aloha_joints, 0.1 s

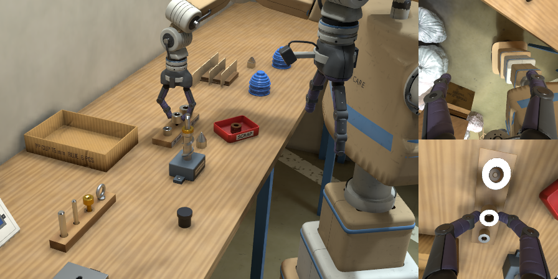R joints 109 31 -127 76 -66 21 -21, 469 -341 53, 0 0 -100, -91 41 0, 25, tips 0 -20 145, 0 22 146. L joints -10 146 51 114 -83 60 -119, 279 299 345, 0 0 -100, 0 -100 0, 126, tips 0 75 146, 0 -74 147. Torso joints 497. Base. Camera 595 1052 753, -14 -86 -49, -99 15 3
[-0.183, 2.554, 0.883, 1.986, -1.441, 1.040, -2.078, 1.00, 0.000, 0.075, 0.146, 0.000, -0.074, 0.147, 1.896, 0.542, -2.220, 1.332, -1.147, 0.360, -0.370, 0.20, 0.000, -0.020, 0.145, 0.000, 0.022, 0.146, 0.497, 0.000, 0.000, 0.000]

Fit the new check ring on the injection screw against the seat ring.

[-0.183, 2.554, 0.883, 1.987, -1.441, 1.039, -2.077, 1.00, 0.000, 0.075, 0.146, 0.000, -0.074, 0.147, 1.978, 0.524, -2.212, 1.349, -1.207, 0.415, -0.434, 0.08, 0.000, 0.001, 0.136, 0.000, -0.010, 0.131, 0.497, 0.000, 0.000, 0.000]
